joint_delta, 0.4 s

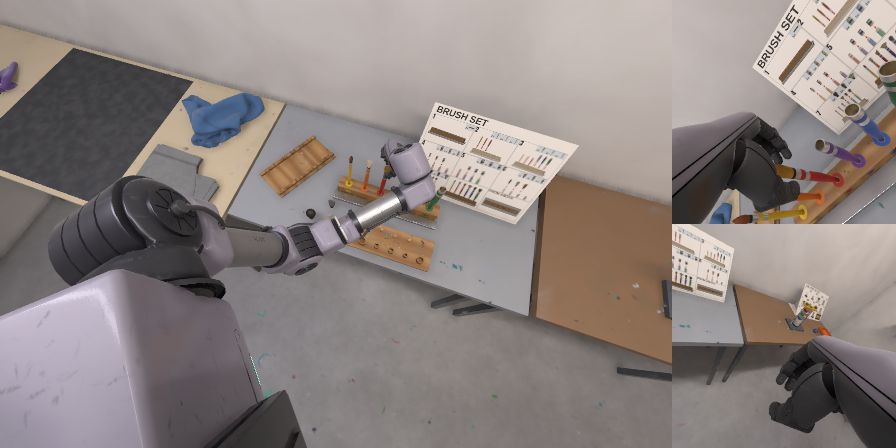R joints 6 17 135 15 -102 12, 440 -311 1120, 0 1 -100, 100 0 0, 24, tips 15 27 124, 22 66 125, 5 66 125, -11 40 66, -27 38 60. L joints 19 3 83 -31 -83 34, 530 395 981, -21 20 -96, -74 -67 2, 30, tips 15 -24 124, 22 -68 125, 5 -69 125, -11 -40 64, -27 -38 59. Torso joints 597. Base. Head 64 68. Camera 185 51 1684, 16 34 -93, 90 -44 0

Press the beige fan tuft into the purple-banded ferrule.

R500500500500500500501t500499500i500500500m500501500r500500500l500500499 L516502550504444465499t500498500i500500500m500500500r500500502l500500501 B500500500
